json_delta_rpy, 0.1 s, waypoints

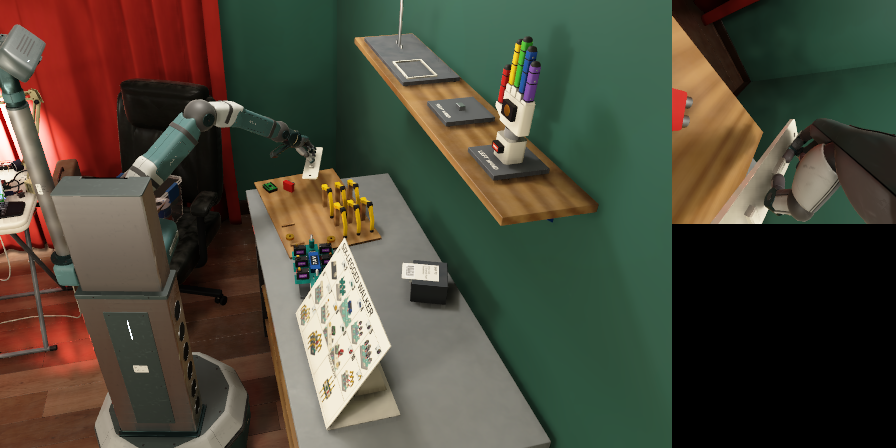R 601 -535 140, -4 -63 -77, 100 -6 0, 11, tips 18 27 107, 18 63 108, 6 45 63. Base. Camera -1405 -623 1258, 81 0 -58, 1 -100 0

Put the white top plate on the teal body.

{"arm": {"position": {"x": 0.1, "y": 0.7, "z": 1.1}, "rotation": {"roll": 0.0, "pitch": 0.1, "yaw": 0.4}, "grip": 0.00, "thumb": {"thumb_x": -1.1, "thumb_y": 5.5, "thumb_z": -4.2}, "index": {"index_x": 2.0, "index_y": -9.8, "index_z": -4.6}, "middle": {"middle_x": 0.0, "middle_y": 0.0, "middle_z": -0.1}}, "base": {"forward": -46.6, "left": -0.8, "turn_left": 2.1}}
